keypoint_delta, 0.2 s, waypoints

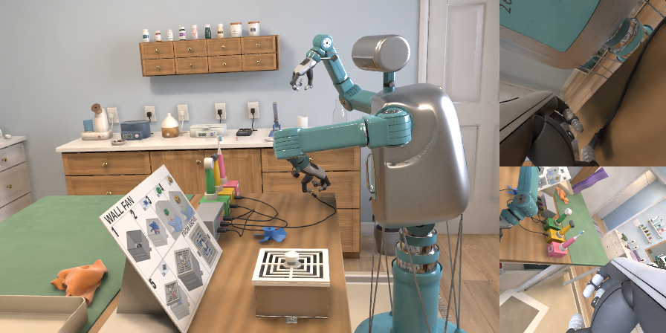R 208 208 2072, -8 99 15, -87 0 -50, 16, tips 17 25 107, 17 69 108, 6 44 74. L 217 564 1773, -7 94 34, -98 0 -19, 14, tips 17 -27 107, 17 -67 108, 7 -44 74. Base. Camera 580, -1 25 97, 100 5 0

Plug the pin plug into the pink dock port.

R500500500500500499501500499t500500500i500500500m500500500 L500504499504500499496500497t500500500i500500500m500500499 B499500500
